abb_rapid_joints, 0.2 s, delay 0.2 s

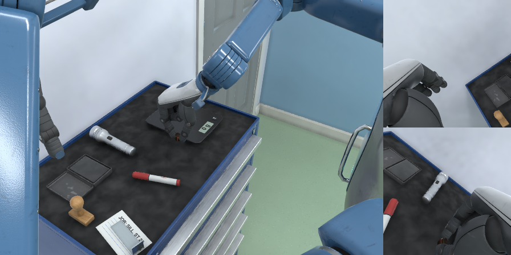R joints 92 29 -101 123 48 -84 98, 630 4 1039, 0 0 -100, 100 3 0, 1, tips 21 51 176, 22 82 178, 10 64 89, -14 60 80, -31 59 72. L joints 62 57 -21 118 65 -109 37, 654 398 1318, 0 0 -100, -100 0 0, 136, tips 21 15 175, 30 -148 177, 6 -149 178, -18 -150 173, -40 -147 146. Torso joints 454. Camera 202 588 1651, 42 -65 -63, -84 -54 0
T_ROB_R: MoveAbsJ [92.2,29.3,-101.3,123.3,48.3,-83.5,98.0], vmax, fine, tool0;
T_ROB_R: g_MoveTo 1.2;
T_ROB_R: Set_thumb [21.3,50.9,176.4];
T_ROB_R: Set_index [22.4,82.4,177.9];
T_ROB_R: Set_middle [9.6,64.4,89.4];
T_ROB_R: Set_ring [-14.5,60.2,80.1];
T_ROB_R: Set_little [-31.1,59.2,72.5];
T_ROB_L: MoveAbsJ [61.6,56.6,-21.2,117.7,65.4,-109.4,36.8], vmax, fine, tool0;
T_ROB_L: g_MoveTo 136.3;
T_ROB_L: Set_thumb [21.3,15.5,175.3];
T_ROB_L: Set_index [29.9,-148.5,177.0];
T_ROB_L: Set_middle [5.7,-149.0,177.9];
T_ROB_L: Set_ring [-17.8,-149.9,172.6];
T_ROB_L: Set_little [-39.9,-147.0,145.9];
Set_torso [454.1];

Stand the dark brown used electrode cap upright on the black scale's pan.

T_ROB_R: MoveAbsJ [94.7,38.0,-101.6,121.2,50.8,-76.9,88.9], vmax, fine, tool0;
T_ROB_R: g_MoveTo 0.0;
T_ROB_R: Set_thumb [23.2,65.2,172.2];
T_ROB_R: Set_index [24.6,69.0,173.6];
T_ROB_R: Set_middle [9.5,64.5,89.4];
T_ROB_R: Set_ring [-14.8,60.6,80.0];
T_ROB_R: Set_little [-30.5,59.2,72.3];
T_ROB_L: MoveAbsJ [62.1,56.7,-21.5,117.5,65.7,-109.4,36.8], vmax, fine, tool0;
Set_torso [451.3];
